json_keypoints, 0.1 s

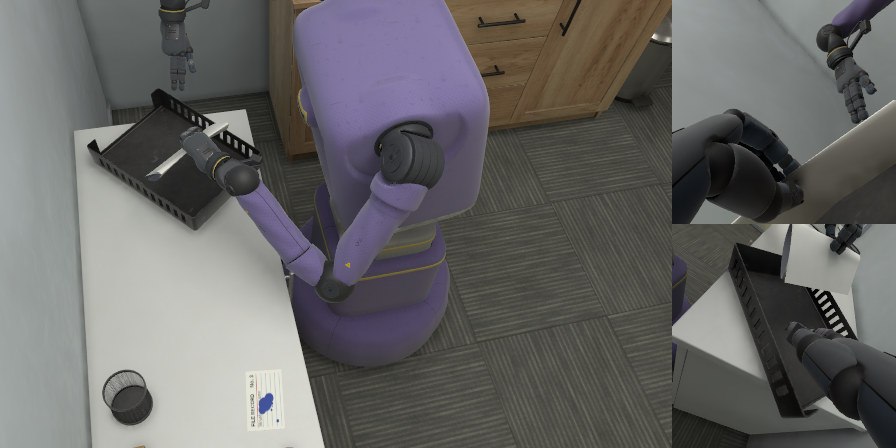R 495 -331 856, -5 -16 -99, 25 95 -17, 26, tips 51 88 63, 26 130 84, 7 130 84. L 510 -13 899, 35 -55 -76, -43 62 -65, 1, tips 17 -31 106, 26 -47 107, 7 -47 107. Camera 527 998 2125, -20 -51 -84, -97 24 8
{"right": {"points": [500.5, -311.5, 973.9, 489.2, -353.2, 859.6, 500.7, -309.2, 851.7], "thumb": [51.0, 88.1, 63.2], "index": [26.3, 129.9, 84.5], "middle": [7.2, 129.9, 84.5]}, "left": {"points": [468.3, 53.1, 990.1, 506.0, -6.5, 892.5, 514.9, -19.3, 905.9], "thumb": [16.8, -31.0, 105.8], "index": [26.3, -47.2, 106.8], "middle": [7.2, -47.2, 106.8]}}

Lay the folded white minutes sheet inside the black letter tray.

{"right": {"points": [500.6, -311.4, 973.9, 489.3, -353.1, 859.6, 500.8, -309.1, 851.8], "thumb": [51.8, 88.2, 64.1], "index": [26.3, 129.8, 84.6], "middle": [7.2, 129.5, 85.1]}, "left": {"points": [484.3, 1.7, 986.1, 524.7, -54.1, 887.3, 534.2, -66.3, 900.1], "thumb": [16.9, -32.5, 105.5], "index": [26.3, -45.6, 105.8], "middle": [7.2, -45.7, 105.6]}}
